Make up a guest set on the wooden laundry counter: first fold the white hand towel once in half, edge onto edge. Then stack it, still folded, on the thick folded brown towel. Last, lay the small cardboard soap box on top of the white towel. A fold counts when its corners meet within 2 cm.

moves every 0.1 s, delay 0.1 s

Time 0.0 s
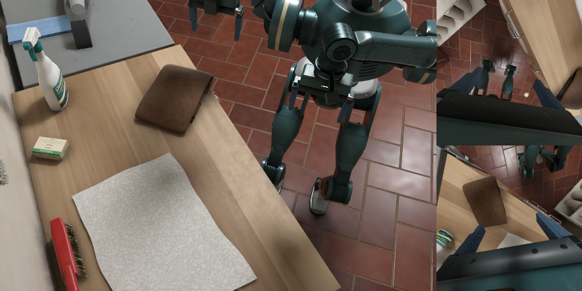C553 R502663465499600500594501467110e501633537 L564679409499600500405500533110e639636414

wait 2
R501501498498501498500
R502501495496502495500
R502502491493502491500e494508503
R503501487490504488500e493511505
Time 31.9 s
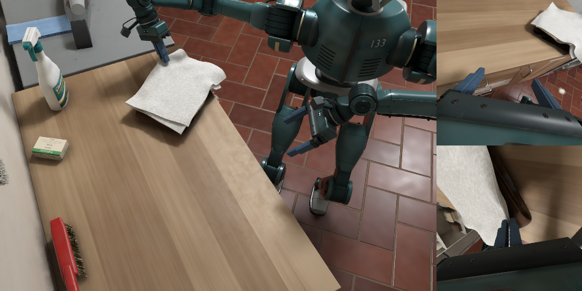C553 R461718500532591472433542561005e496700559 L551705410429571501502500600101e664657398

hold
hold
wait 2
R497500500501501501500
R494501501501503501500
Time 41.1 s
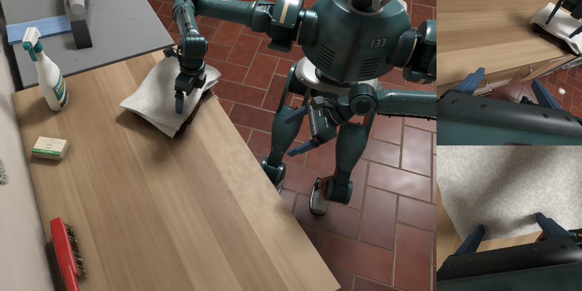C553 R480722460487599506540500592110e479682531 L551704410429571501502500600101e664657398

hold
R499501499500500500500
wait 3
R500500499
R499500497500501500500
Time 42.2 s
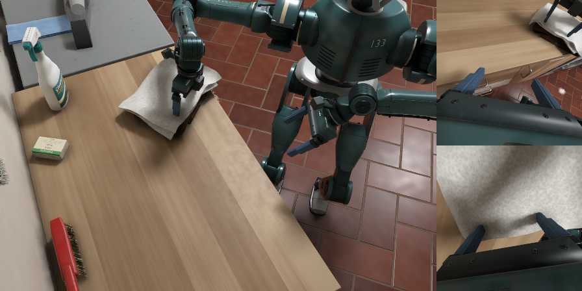C553 R479722458488599506544500590110e478682528 L551705410429571501502500600101e664657398

R499500498
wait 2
R500502500
hold
R501502503500499500500
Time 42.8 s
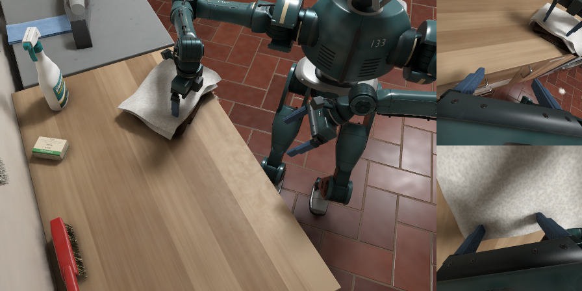C553 R479722457488599506545500590110e478682527 L551705410429571501502500600101e664657398

R503502507500497500500
R504502511500496500500
R505501513500495500500
R505502513500495500500
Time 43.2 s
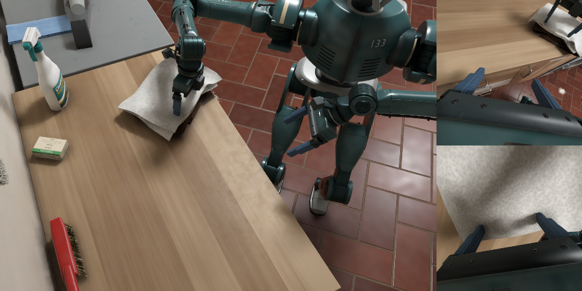C553 R479722459487599505542500591110e479682530 L551705410429571501502500600101e664657398

R505502513501495500500
R506501514501495499500
R505501514501496499500
R505502512500496500500
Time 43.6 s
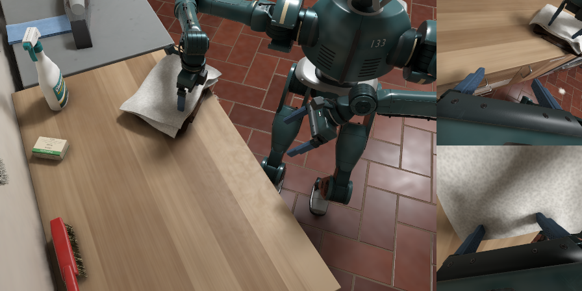C553 R481722464487599505535500594110e480681535 L551705410429571501502500600101e664657398

R504501510500496500500
R502495507501494500500
R501489504501492500497
R499485500500488500500
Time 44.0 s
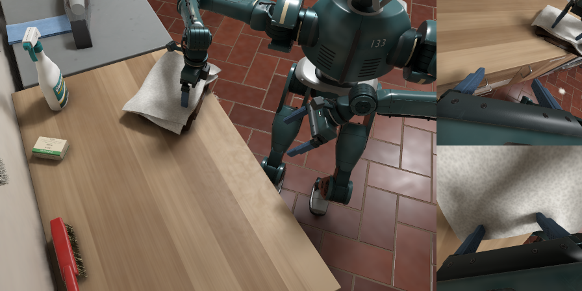C553 R483721468487599504529500596110e482681539 L551705410429571501502500600101e664657398

R497486498500486500500
R493491496500484500500
R491497495500482500500
R490499495500481500500
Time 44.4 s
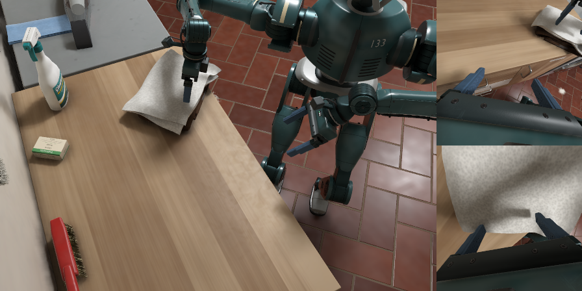C553 R482716467486599501510500600107e482681539 L551705410429571501502500600101e664657398

R490499495500481500496
R489499495499481500500
R490499494499481500497
R490499495500481500500
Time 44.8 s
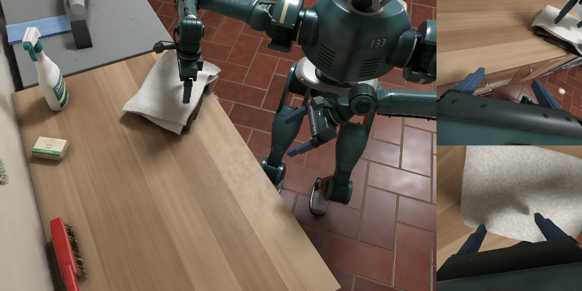C553 R477716465487599497482500598103e482680539 L551705410429571501502500600101e664657398

R490499494500481501500
R490499494500481501500
R490499495500481500495
R490500495500481500500
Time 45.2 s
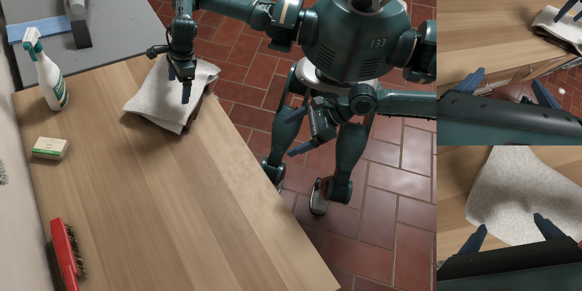C553 R473715463487599494459500591100e482680539 L551705410429571501502500600101e664657398

R490500495499481500500
R490499494499481500500
R490498494500481500496
R490499494500481501500
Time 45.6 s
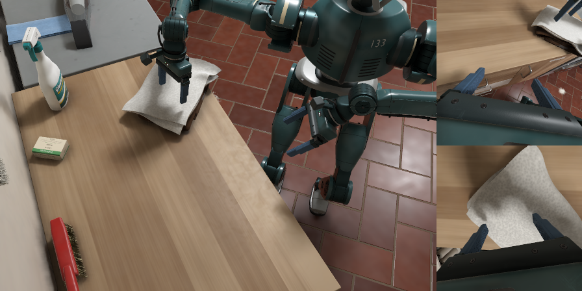C553 R469715461490599490432500574095e482680538 L551705410429571501502500600101e664657398

R490499495500482501500
R491499496500483500500
R493500496500486500500
R496500498500492500500
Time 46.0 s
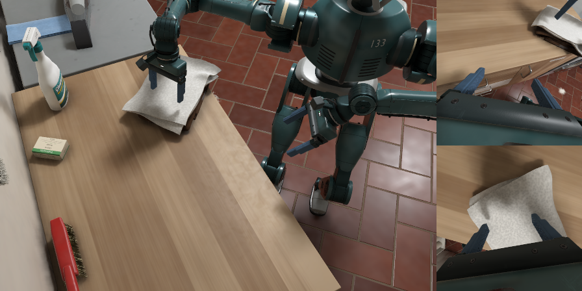C553 R465715458493599489415500553091e481680536 L551705410429571501502500600101e664657398

hold
hold
R500500500
R500501500
R500507500
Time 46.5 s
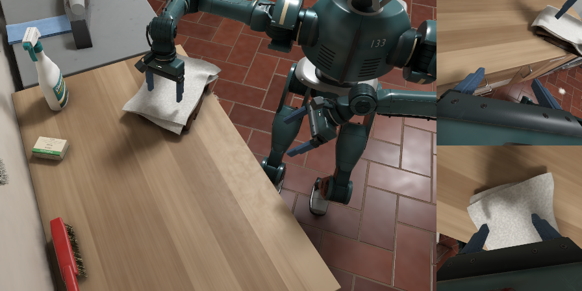C553 R464715458494599488412500547091e481681536 L551705410429571501502500600101e664657398

R500513500
R500515500
R500513500
R500510500
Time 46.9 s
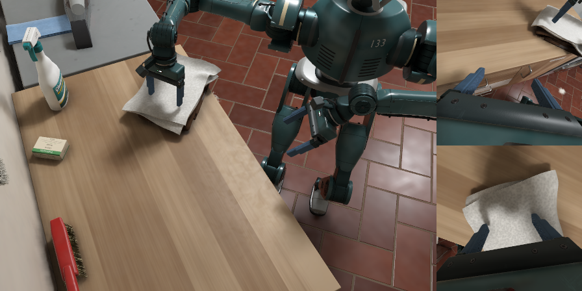C553 R464720458494599488412500547091e481680537 L551705410429571501502500600101e664657398

R500507500
R500504500
R500501500499500500497
hold
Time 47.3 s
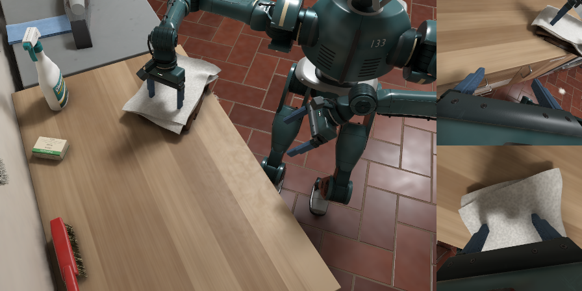C553 R464722458494599488412500547091e481680537 L551705410429571501502500600101e664657398

R500501500500500500500
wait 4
R500502500
hold
hold
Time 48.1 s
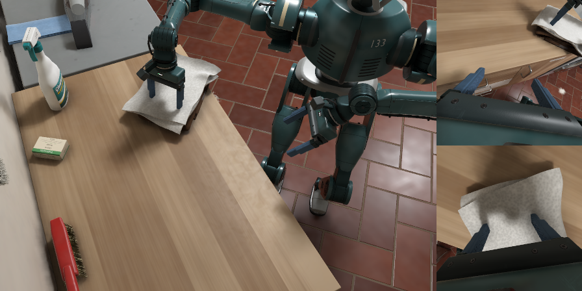C553 R464722458493599488412500547089e481680538 L551705410429571501502500600101e664657398

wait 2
R498501499500502500500
R496501498500503500500
R495501497500504500500
R494501496500505500500
